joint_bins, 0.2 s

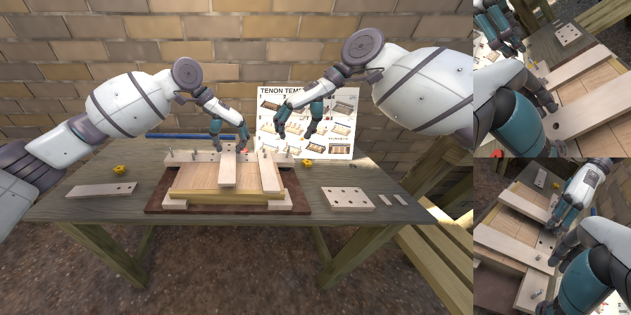R joints 118 41 -62 91 109 -84 -40, 756 -107 175, 0 0 -100, -3 100 0, 59, tips 21 19 153, 30 98 155, 6 98 154. L joints 110 46 -59 102 101 -79 -26, 718 110 120, -4 0 -100, -16 99 0, 45, tips 21 -24 153, 30 -89 155, 6 -89 155. Torso joints 282. Camera 263 13 425, 79 12 -60, 15 -99 0

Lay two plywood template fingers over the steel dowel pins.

128 128 128 128 128 128 128 126 128 128 128 128 128 128 128 128 128 128 128 128 128 128 128 128 63 128 128 128 128 128 128 128 128 128 128
